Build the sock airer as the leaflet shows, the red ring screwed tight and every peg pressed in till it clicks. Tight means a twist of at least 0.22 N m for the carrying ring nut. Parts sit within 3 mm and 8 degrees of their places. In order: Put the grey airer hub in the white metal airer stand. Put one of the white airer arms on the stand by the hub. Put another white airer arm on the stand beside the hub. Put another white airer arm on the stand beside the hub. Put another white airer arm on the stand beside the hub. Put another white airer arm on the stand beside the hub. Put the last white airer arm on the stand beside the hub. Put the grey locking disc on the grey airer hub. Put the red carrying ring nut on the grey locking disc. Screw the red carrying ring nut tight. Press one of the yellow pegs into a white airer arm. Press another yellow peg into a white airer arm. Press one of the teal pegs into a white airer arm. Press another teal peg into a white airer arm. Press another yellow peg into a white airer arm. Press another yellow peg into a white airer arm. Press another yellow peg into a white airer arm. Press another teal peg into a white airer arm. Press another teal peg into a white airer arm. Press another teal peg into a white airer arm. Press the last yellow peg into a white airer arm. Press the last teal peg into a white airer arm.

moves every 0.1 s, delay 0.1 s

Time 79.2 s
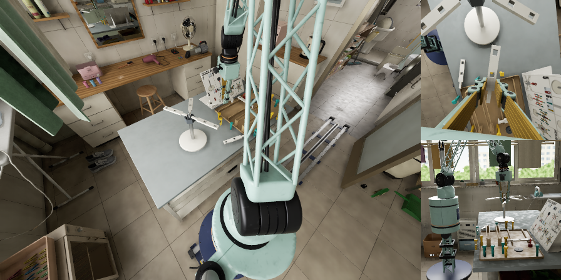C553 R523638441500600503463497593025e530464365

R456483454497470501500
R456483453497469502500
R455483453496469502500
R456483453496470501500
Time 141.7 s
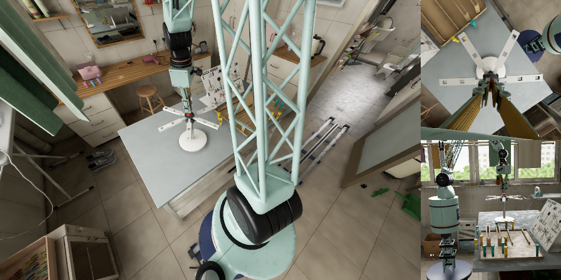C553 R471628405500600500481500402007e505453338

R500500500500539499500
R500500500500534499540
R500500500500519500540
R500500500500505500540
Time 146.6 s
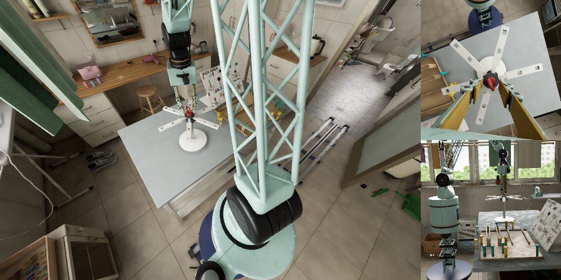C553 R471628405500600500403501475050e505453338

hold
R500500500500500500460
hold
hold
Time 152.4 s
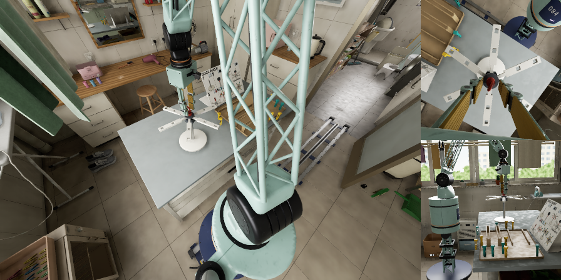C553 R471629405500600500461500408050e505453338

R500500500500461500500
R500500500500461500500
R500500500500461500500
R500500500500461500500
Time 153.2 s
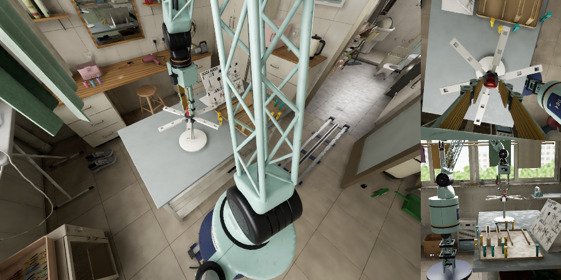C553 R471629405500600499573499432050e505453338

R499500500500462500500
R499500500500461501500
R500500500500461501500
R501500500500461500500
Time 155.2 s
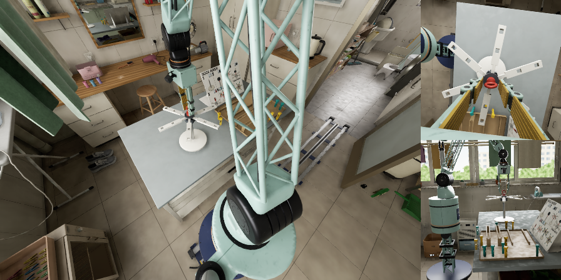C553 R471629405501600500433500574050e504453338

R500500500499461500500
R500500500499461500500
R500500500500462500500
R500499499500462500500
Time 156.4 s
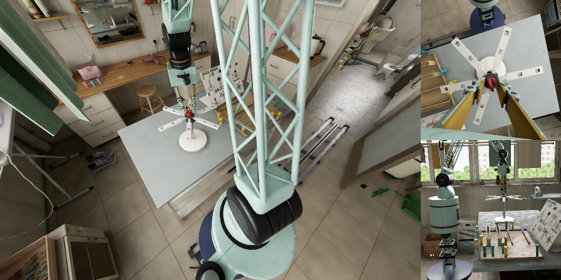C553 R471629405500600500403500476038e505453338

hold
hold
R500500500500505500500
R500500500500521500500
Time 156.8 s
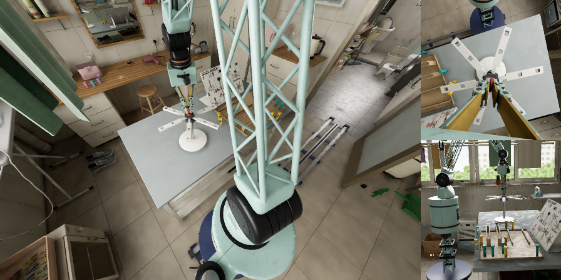C553 R471629405500600500403500476007e505453338

R500500500500534500500
R500500500500539500500
R500500500500540500500
R500500500500539500500
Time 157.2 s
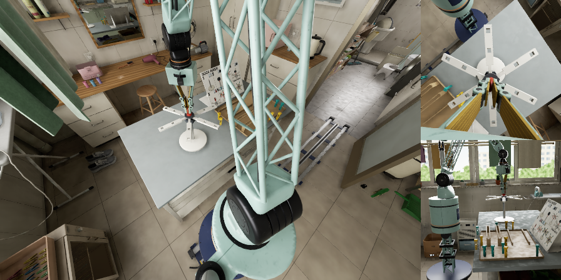C553 R471629405500600500401500512007e505453338

R500500500500539499500
R501500500500540499500
R501500500500539500500
R501500500501539499500
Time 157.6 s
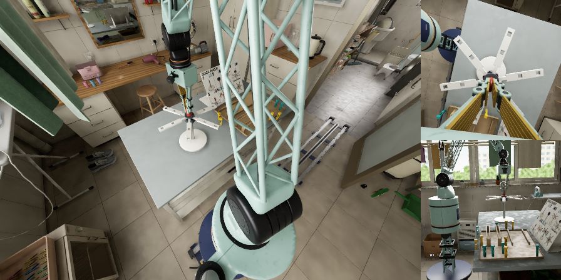C553 R471629405500600500432501573007e505453338

R501500500500539499500
R501500500500539499500
R501500500500539499500
R501500500500540499500
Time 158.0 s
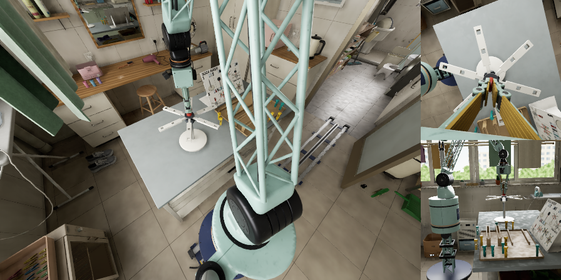C553 R471629405500600500486500599007e504453338

R501500500500540499500
R501500500500539499500
R501500499500539499500
R501500499500539499500
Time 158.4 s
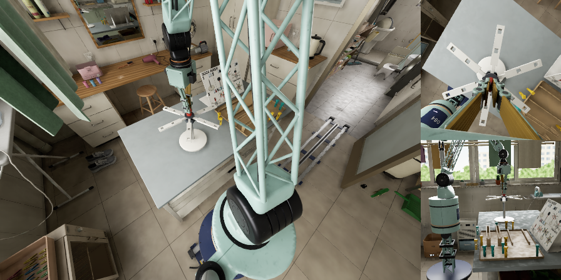C553 R471629405500600500540500592007e505453338

R501500499499539499500
R501500499499539499500
R501500499499539499500
R501500499499539499500
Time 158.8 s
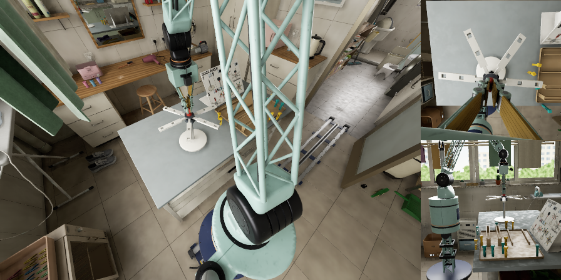C553 R471629405500600500589500545007e505453338

R501500499499539499500
R500500499499540499500
R500500499499539500500
R500500499499539500500
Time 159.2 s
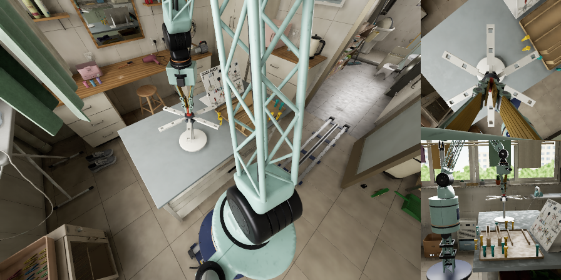C553 R471629406500600500599500485007e505453339

R500500499499539500500
R500500499499539500500
R500500499500540500500
R500500499500540500500
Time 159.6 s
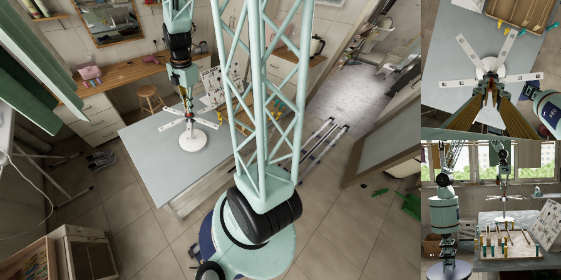C553 R471629405500600500573500431007e505453339

R500500499499539500500
R500500499500539500500
R500500499500539500500
R500500500500540500500
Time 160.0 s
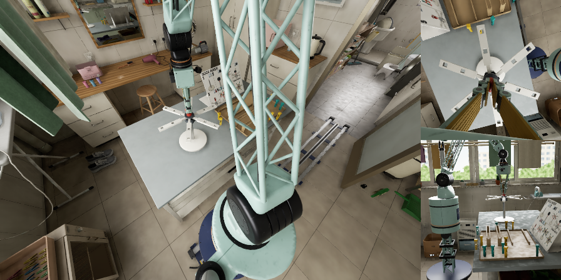C553 R471629405500600500526500404007e505453338

R500500500500540500500
R499500500500539500500
R499500500500539500500
R500500500500539500500
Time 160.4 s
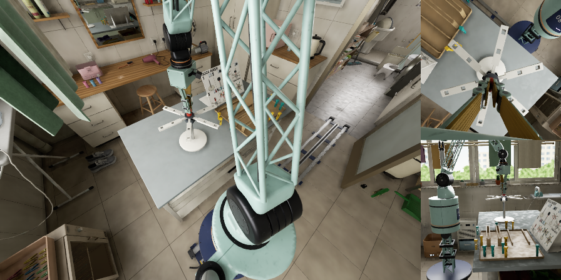C553 R471629405500600500466500406007e505453338

R500500500500532500540
R500500500500516500540
R500500500500504500540
R500500500500500500530
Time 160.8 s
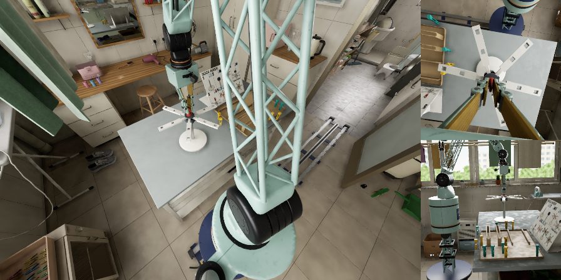C553 R471629405500600500423500436020e505453338

hold
hold
hold
hold
R500500500500483500500
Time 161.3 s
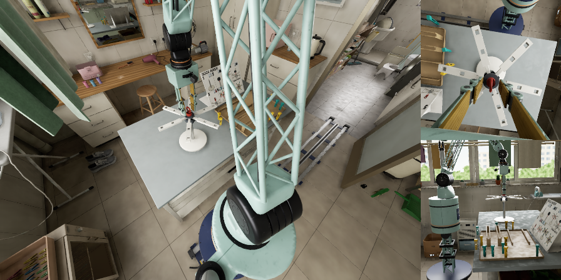C553 R471629405500600500423500436050e505453338

R500500500500466500500
R500500500500460500500
R500500500500460500500
R500500500499461500500
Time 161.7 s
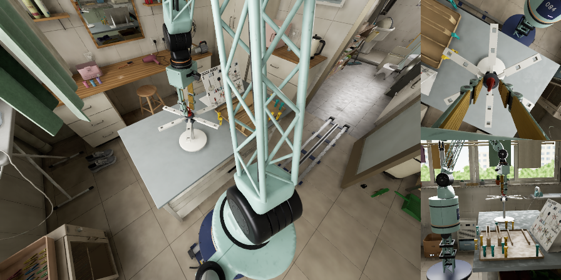C553 R471629405500600500456500410050e505453338

R500500500499461500500
R500500501500461500500
R500500500500461500500
R499500500500461500500
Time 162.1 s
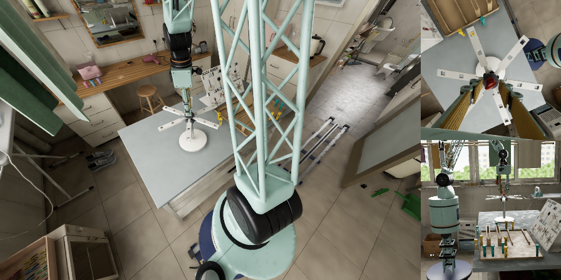C553 R471629405500600499508499400050e505453338

R499500500500461500500
R500500500500461500500
R500500500500461500500
R500500500500461500500
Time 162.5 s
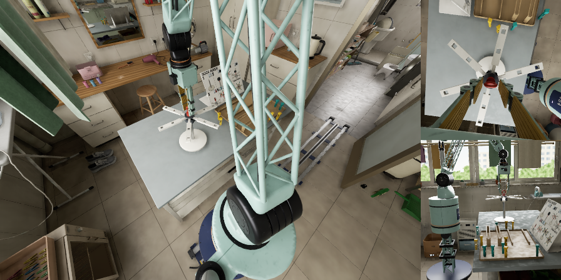C553 R471629405500600500570500428050e504453339

R500500500500461500500
R500500500500461500500
R500500500499461500500
R500500500499461500500
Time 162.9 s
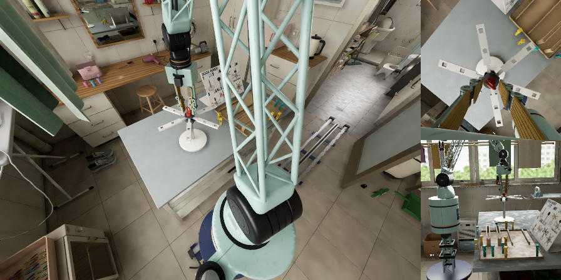C553 R471629405500600500598500482050e504453338

R500500501500461500500
R500500500500461500500
R500500499500461501500
R500500500500466501460
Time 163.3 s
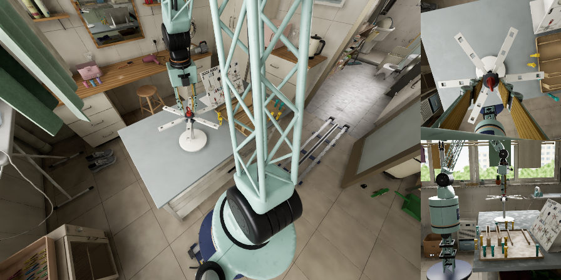C553 R471629405501600499591499542050e504453339

R501500500500481500460
R500500500500495500460
R500500500500500500500
R500500500500500500462
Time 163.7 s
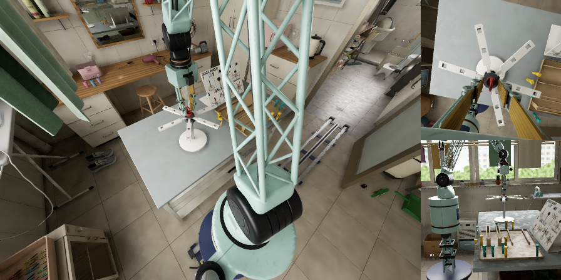C553 R471629405500600499573500568039e504453339

hold
hold
hold
hold
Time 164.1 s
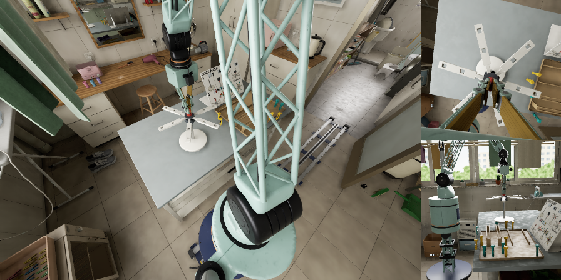C553 R471629405500600499573500568008e504453339

hold
R500500500500505500500
R500500500500521500500
R500500500500535500500
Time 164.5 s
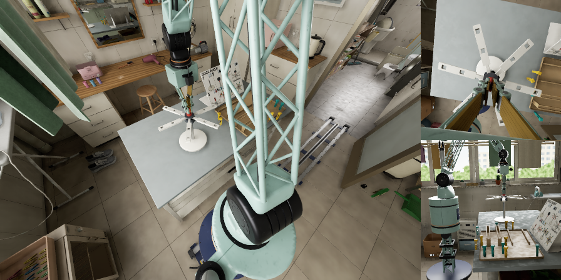C553 R471629405500600499578500563007e504453339

R500500500500539500500
R500500500500540500500
R500500500500535499500
R500500500500519499500
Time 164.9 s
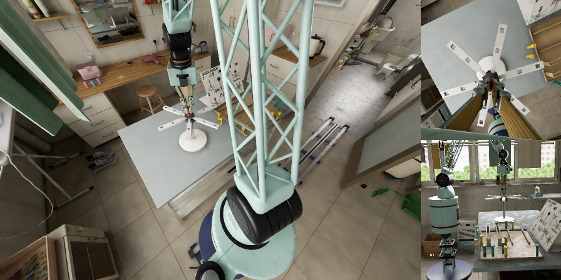C553 R471629405500600499600500508007e505453339

hold
hold
R500500500500517500500
R500500500500535500500
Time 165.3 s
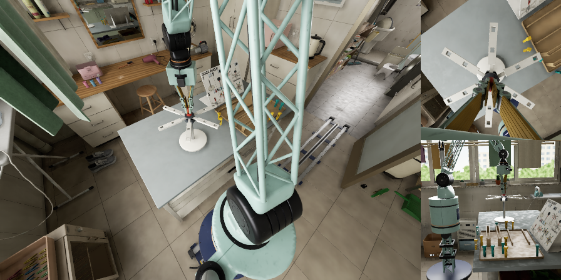C553 R471629405500600499600500494007e504453339

R500500500500533500500
R500500500500517500500
R500500500500505500500
hold
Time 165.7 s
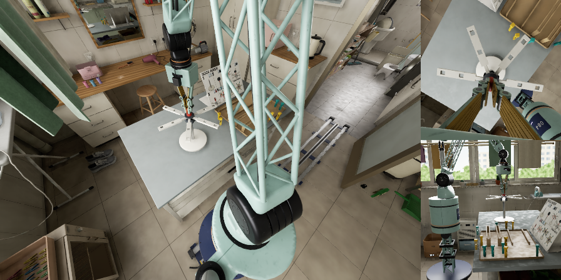C553 R471629405500600499591500458007e504453339

hold
R500500500500518500500
R500500500500535499500
R500500500500533499500
R500500500500518500500
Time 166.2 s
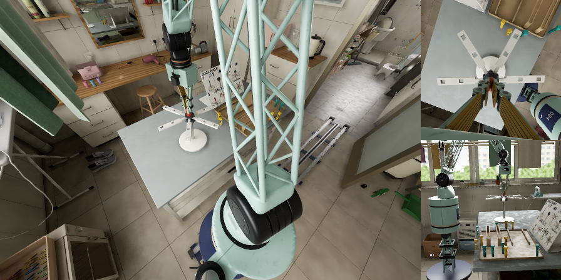C553 R471629405500600499581500441007e504453339

hold
hold
R501500500500514500500
R501500500500525500500
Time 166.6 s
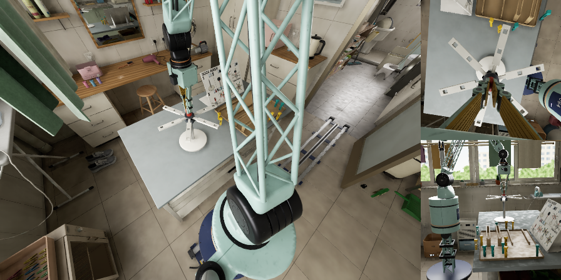C553 R471629405500600499566500425007e505453339

R501500500500519499500
hold
R500500500500503500500
hold
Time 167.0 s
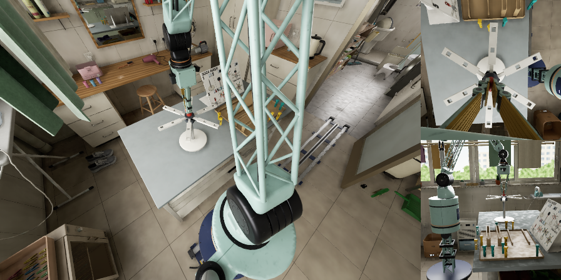C553 R471629405500600499548500412007e505453339

hold
R501500500500502499515
hold
R500500500500502500500
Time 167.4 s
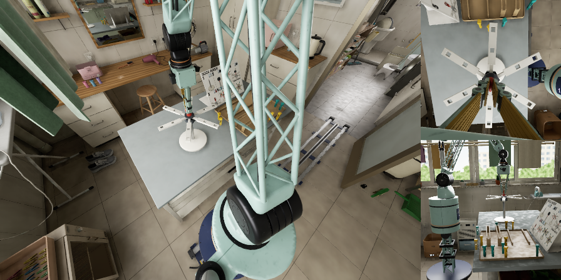C553 R471629405500600500547499412015e504453339

hold
hold
hold
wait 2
R500487500
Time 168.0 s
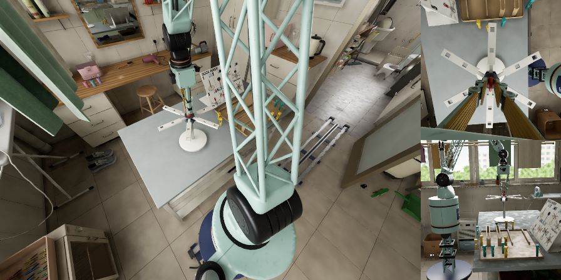C553 R471629405500600500546500411022e504453339

R501474502
R504466508
R507468517500500500512
R513482529
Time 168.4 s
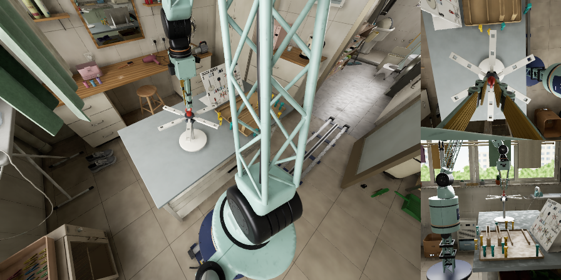C553 R472618408500600500546500411022e508450333

R518501538
R520520547
R523530550
R525534550
